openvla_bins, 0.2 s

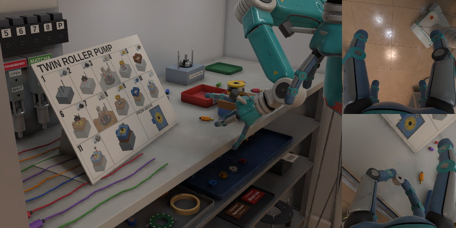R 140 22 1099, -74 35 57, 48 -32 82, 16, tips 0 -16 122, 83 0 118, 0 14 122, -83 0 118. L 272 -31 667, -1 93 37, -19 -37 91, 126, tips 0 73 123, 73 0 123, 0 -73 123, -73 0 123. Base. Camera 484, 1 -93 -37

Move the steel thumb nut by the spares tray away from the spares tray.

128 139 133 137 122 143 3 128 128 128 128 128 128 128 128 128 128 128 128 128 128 128 128 128 128 255 128 128 128 128 128 128 128 128 128 128 128 128 128 128 128
